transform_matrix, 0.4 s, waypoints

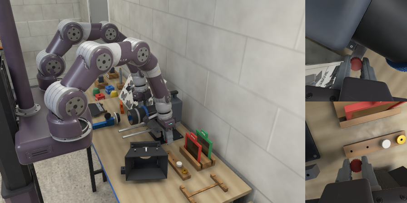R 494 -91 111, 12 -12 -99, -6 -99 11, 23. L 495 173 124, 7 -22 -97, -95 -31 0, 23. Base. Camera -10 -920 823, 40 79 -47, 89 -45 1
right matrix: 0.991 -0.060 0.117 0.494 -0.046 -0.992 -0.118 -0.091 0.123 0.112 -0.986 0.111; gripper: 0.023
left matrix: 0.303 -0.951 0.069 0.495 -0.924 -0.310 -0.223 0.173 0.234 0.004 -0.972 0.124; gripper: 0.023
base: 0.000 0.000 0.000

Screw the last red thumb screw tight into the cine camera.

right matrix: 0.912 0.404 0.068 0.492 0.403 -0.915 0.025 -0.062 0.072 0.005 -0.997 0.126; gripper: 0.014
left gripper: 0.014
